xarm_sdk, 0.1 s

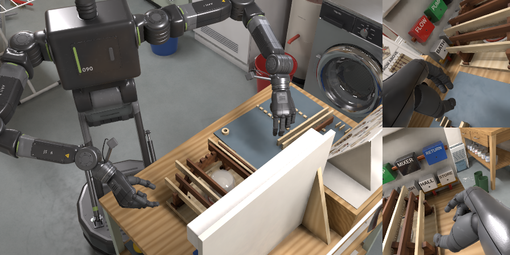R 556 77 1009, 4 82 -57, 100 -5 0, 30, tips 15 16 124, 15 78 126, 7 44 74, -10 40 66, -21 39 60. L 404 543 997, 19 -1 -98, -95 26 -18, 16, tips 15 -31 125, 24 -62 125, 6 -62 125, -10 -41 65, -21 -39 59. Base. Camera 1331 5 2107, -67 17 -72, 27 96 -2
right.set_servo_cartesian([555.6, 77.1, 1009.0, -179.9, -55.1, 86.8])
right.set_gripper_position(268)
right.move_thumb(15.3, 15.7, 124.4)
right.move_index(15.3, 78.2, 125.7)
right.move_middle(6.6, 43.9, 74.4)
right.move_ring(-9.9, 39.9, 65.9)
right.move_little(-21.2, 38.7, 59.8)
left.set_servo_cartesian([404.1, 543.3, 997.0, -169.4, 2.1, -104.8])
left.set_gripper_position(141)
left.move_thumb(15.1, -31.3, 124.6)
left.move_index(23.8, -62.0, 125.0)
left.move_middle(6.4, -62.5, 124.8)
left.move_ring(-9.6, -40.5, 65.4)
left.move_little(-21.1, -38.6, 59.4)
base.move(0.0, 0.0, 0.0)

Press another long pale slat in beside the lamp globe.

right.set_servo_cartesian([555.4, 77.1, 1008.8, -179.8, -55.1, 86.8])
right.set_gripper_position(269)
right.move_thumb(15.2, 15.8, 124.4)
right.move_index(15.3, 78.9, 125.6)
right.move_middle(6.6, 43.9, 73.7)
right.move_ring(-9.9, 39.9, 65.8)
right.move_little(-20.9, 38.6, 59.9)
left.set_servo_cartesian([378.1, 587.8, 984.4, -168.3, 1.8, -94.4])
left.set_gripper_position(143)
left.move_thumb(15.3, -31.2, 124.7)
left.move_index(23.9, -62.6, 124.9)
left.move_middle(6.5, -62.4, 124.8)
left.move_ring(-9.5, -40.5, 66.2)
left.move_little(-20.7, -38.7, 59.2)
